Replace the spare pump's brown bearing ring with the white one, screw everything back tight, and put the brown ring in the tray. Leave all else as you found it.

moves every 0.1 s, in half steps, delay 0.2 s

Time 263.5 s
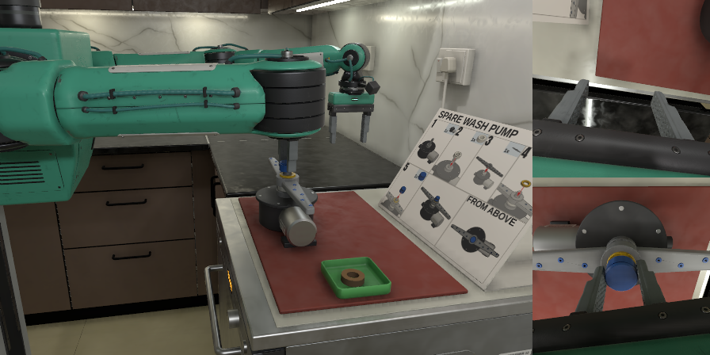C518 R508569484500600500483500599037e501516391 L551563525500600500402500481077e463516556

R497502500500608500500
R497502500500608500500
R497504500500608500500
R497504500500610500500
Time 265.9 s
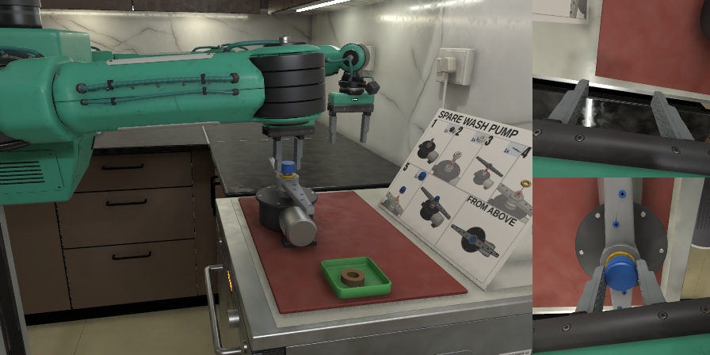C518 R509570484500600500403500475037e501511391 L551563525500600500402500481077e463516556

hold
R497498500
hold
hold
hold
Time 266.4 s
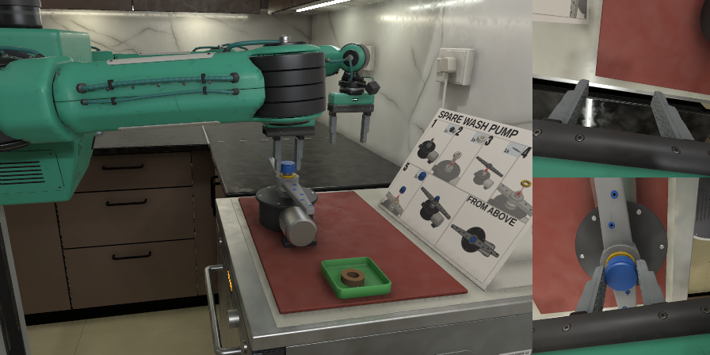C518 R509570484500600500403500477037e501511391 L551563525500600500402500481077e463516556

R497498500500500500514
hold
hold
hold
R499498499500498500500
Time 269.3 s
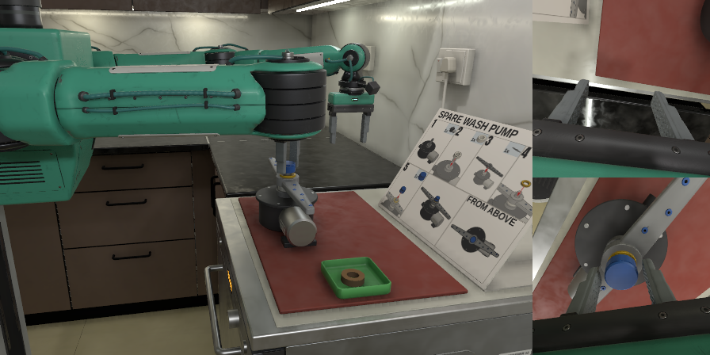C518 R509570484500600500536500593051e501516391 L551563525500600500402500481077e463516556

R499498499500430500500
hold
hold
R496498499500500500460
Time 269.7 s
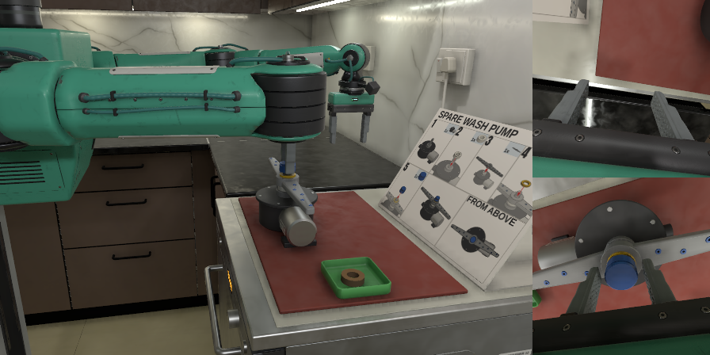C518 R509570484500600500486500599051e501517391 L551563525500600500402500481077e463516556

R496498499500500500460
R499498499500500500460
R499498499500500500490
R499498499499504499490
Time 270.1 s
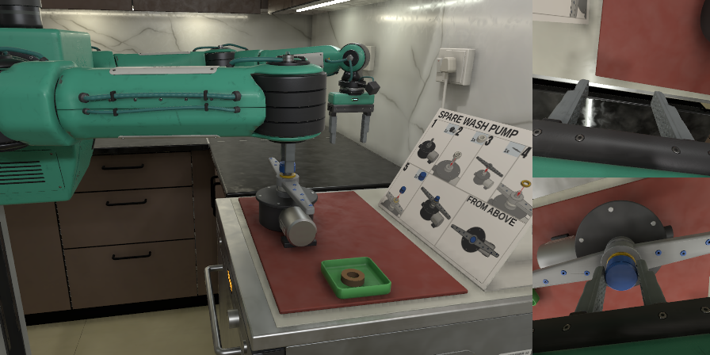C518 R509570484500600500486500599037e501517391 L551563525500600500402500481077e463516556

R499498499499534499490
R499500499500576500500
R499500499500598500500e500496503
R499500499500604500500
R499500499500604500500
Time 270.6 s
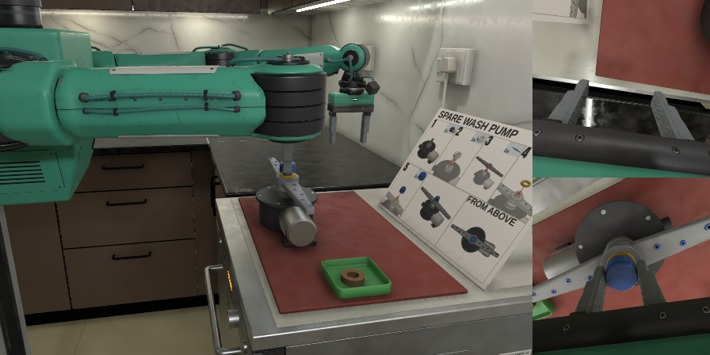C518 R509570484500600500522500597037e501516391 L551563525500600500402500481077e463516556

R499500499500604500500
R499500499500604500500
R500500497500604500500
R500500497500604500500
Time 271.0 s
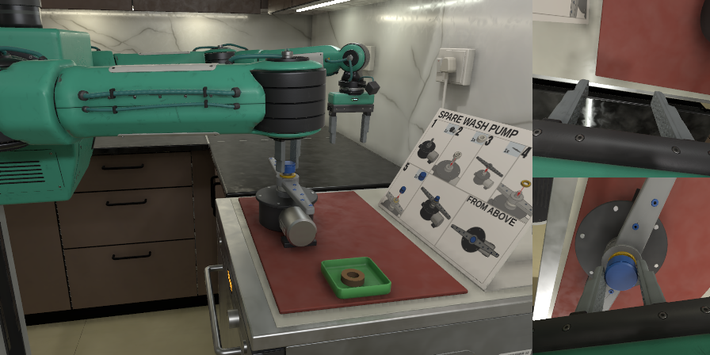C518 R509570484500600500584500554037e501516391 L551563525500600500402500481077e463516556

R499500499500604500500
R499500499500604500500e500494506
R499500499500604500500
R499500499500604500500
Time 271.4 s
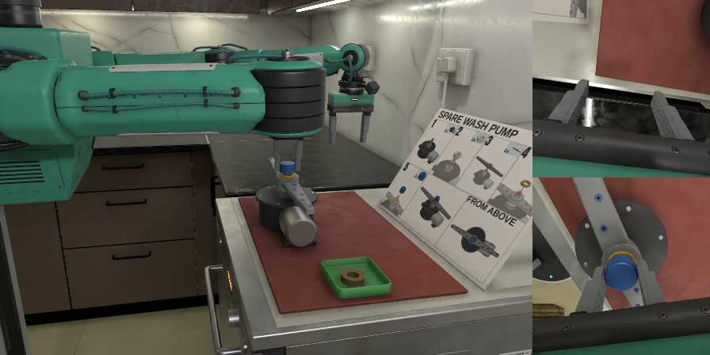C518 R509570484500600500598500481037e501515391 L551563525500600500402500481077e463516556

R499500499500604500500
R499500499500604500500
R499500499500604500500
R499500499500604500500
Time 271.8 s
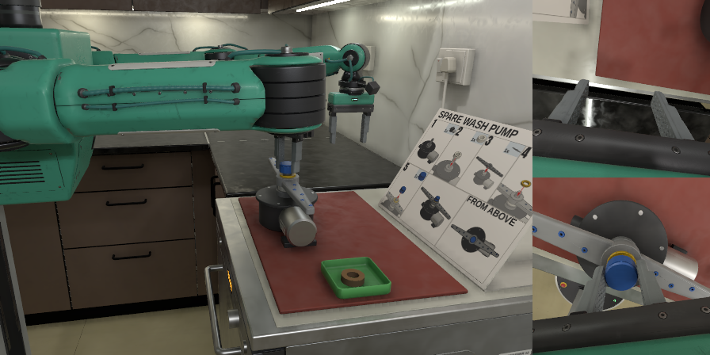C518 R509570484500600500557500418037e501514391 L551563525500600500402500481077e463516556

R500500500500604500500
R500500500500604500500e500494506
R499500499500604500500
R499500499500604500500
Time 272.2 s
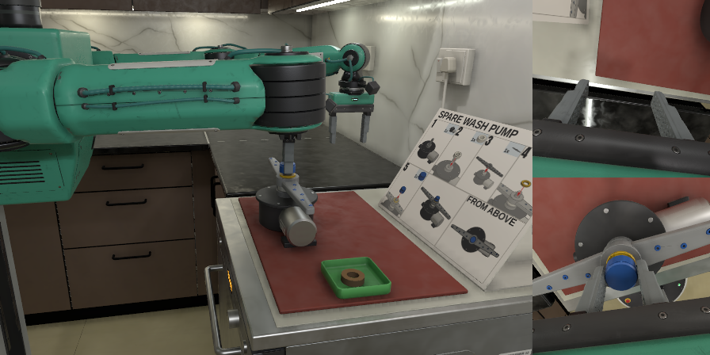C518 R509570484500600500484500401037e501513391 L551563525500600500402500481077e463516556

R499500499500606500500
R497500500500604500500
R499500501500600500500
R499500501500570500500
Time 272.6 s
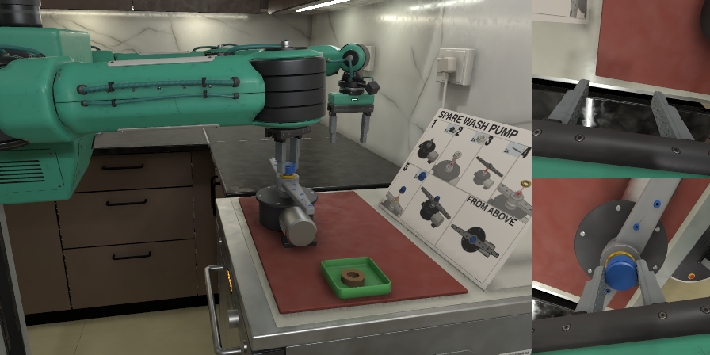C518 R509570484500600500419500441037e501513391 L551563525500600500402500481077e463516556

R499500501500530500500
hold
hold
R497498500500500500500
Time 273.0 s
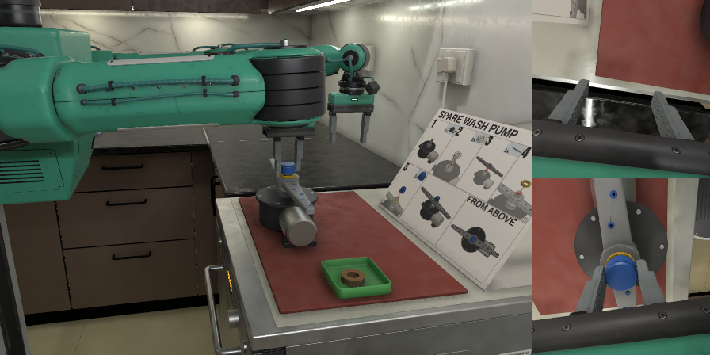C518 R509570484500600500402500478037e501512392 L551563525500600500402500481077e463516556

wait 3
R497498500500500500515
R497498500500500500513
hold
hold
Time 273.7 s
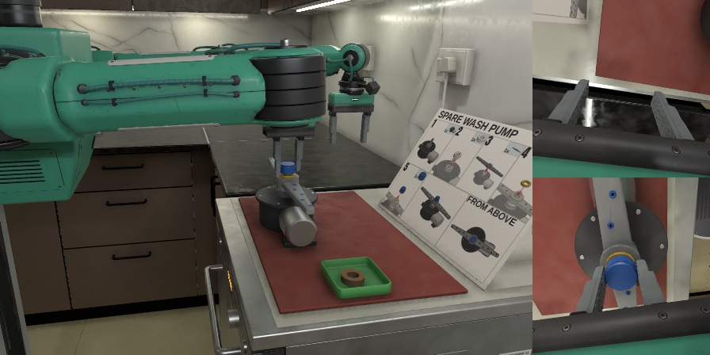C518 R509570484500600500402500478050e501512391 L551563525500600500402500481077e463516556

R499498499500490500500
R499498499500452500500
R499500499500414500500
R499500499500398500500
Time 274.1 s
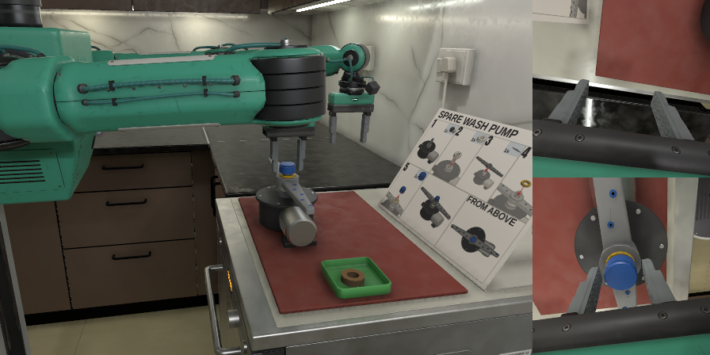C518 R509570484500600500404500471050e501512392 L551563525500600500402500481077e463516556

R497498500500396500500
R497498500501396499500
R499498499501396499500
R499498499500396500500
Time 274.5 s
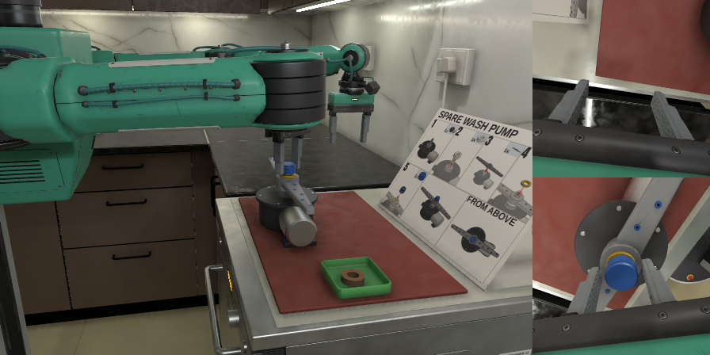C518 R509570484500600500449500414050e501514391 L551563525500600500402500481077e463516556

R499498499500398500500
R497498500500396500500
R499498499500396500500
R499498499500396500500
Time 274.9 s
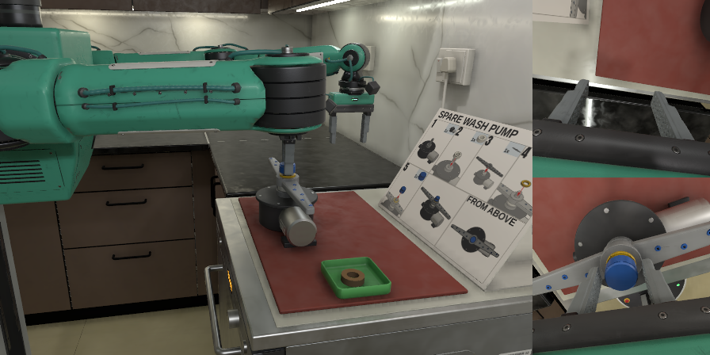C518 R509570484500600500523500403050e501515391 L551563525500600500402500481077e463516556

R499498499500396500500
R496498499500396500500
R496500499500396500500e500498503
R497500500500396500500
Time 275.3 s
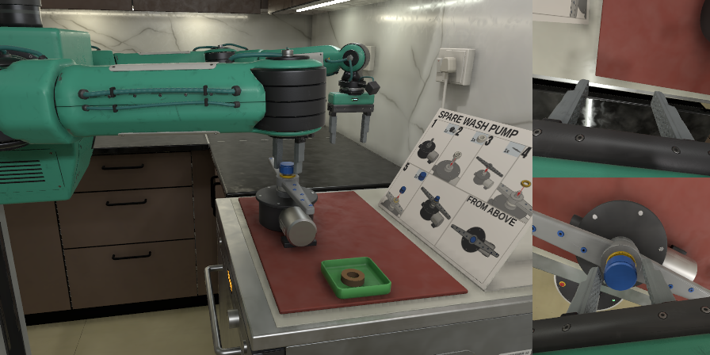C518 R509570484500600500584500446050e501516391 L551563525500600500402500481077e463516556

R499498499500396500500
R499498499500396500500
R499498499500396500500
R497500500501396501500
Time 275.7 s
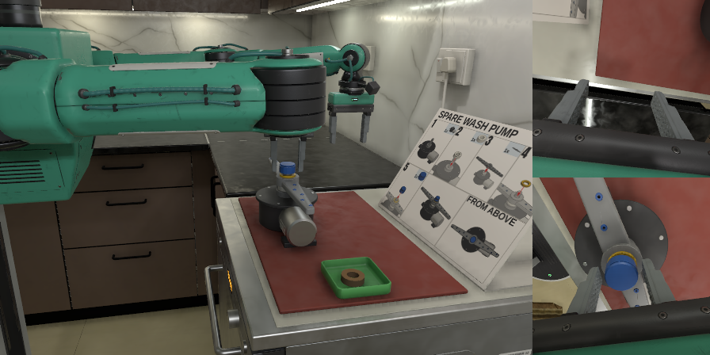C518 R509570484500600500598500520050e501515391 L551563525500600500402500481077e463516556

R497500500501396501500
R499498499500396500500
R499496499500396500500
R497498500500396500500
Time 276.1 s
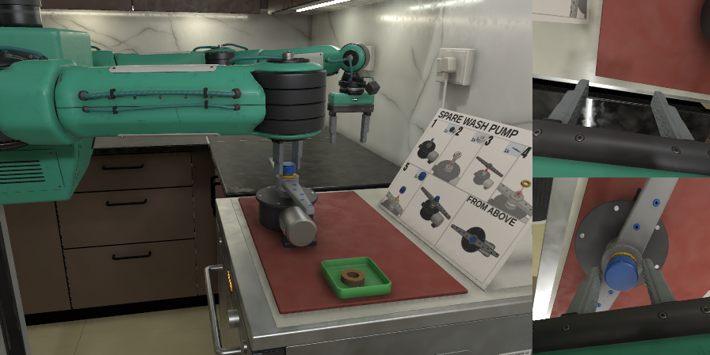C518 R509571484500600500556500583050e501517391 L551563525500600500402500481077e463516556

R497500500500406500500
R499498499500444500500
R499498499500480500500
hold
